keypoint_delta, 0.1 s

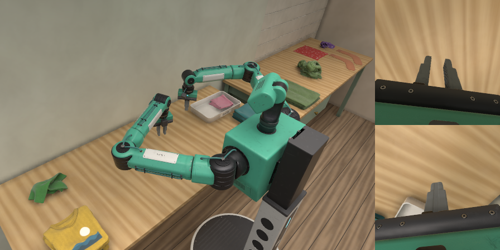R 55 947 1355, 0 100 0, -100 0 9, 0. L -80 979 1151, 0 100 0, 89 0 45, 24. Base. Camera 1946, 4 62 78, 100 -6 0

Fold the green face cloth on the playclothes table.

R500500500504499499495499500 L500500499499500501499500501 B500565500
